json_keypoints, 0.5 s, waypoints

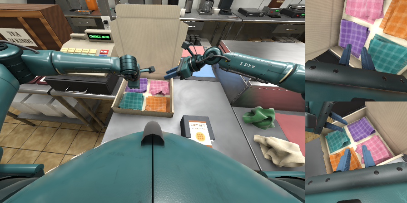R 537 -77 171, 28 73 -62, 94 -35 0, 30. L 545 85 114, 55 -1 -84, -84 1 -55, 26. Base. Head 0 52. Camera 104 0 499, 62 0 -79, 0 -100 0
{"right": {"points": [503.4, -165.2, 245.4, 513.2, -68.5, 170.7, 559.9, -86.1, 170.8]}, "left": {"points": [479.0, 86.3, 214.7, 525.6, 85.3, 101.8, 563.8, 84.6, 126.8]}, "base": [0.0, 0.0, 0.000], "head": [0.001, 0.908]}

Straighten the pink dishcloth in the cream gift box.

{"right": {"points": [484.1, -255.5, 274.9, 509.7, -154.9, 209.8, 553.8, -178.3, 210.2]}, "left": {"points": [462.8, 63.6, 202.9, 512.1, 30.1, 96.2, 549.6, 35.9, 121.5]}, "base": [-0.2, 0.0, 0.000], "head": [-0.002, 0.906]}
